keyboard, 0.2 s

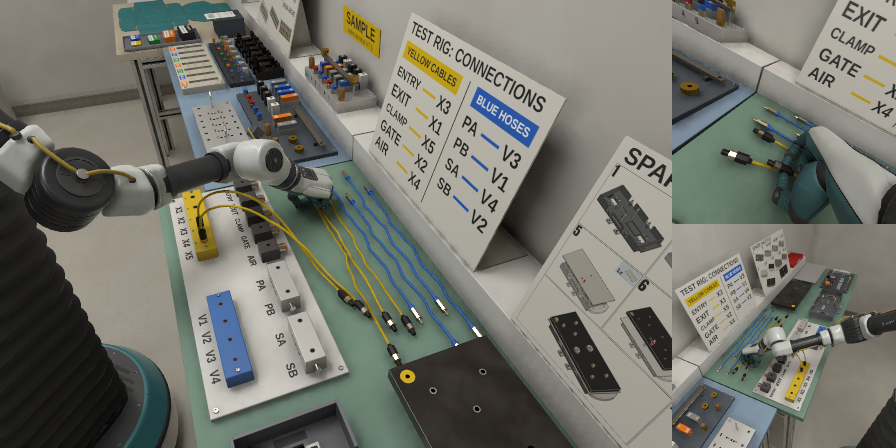R -54 632 829, -3 97 24, 92 -7 39, 1, tips 17 35 106, 18 56 110, 6 45 62, -10 43 56, -22 42 51. Base. Camera 1480, 0 64 77, 100 0 0

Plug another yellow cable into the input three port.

> x1
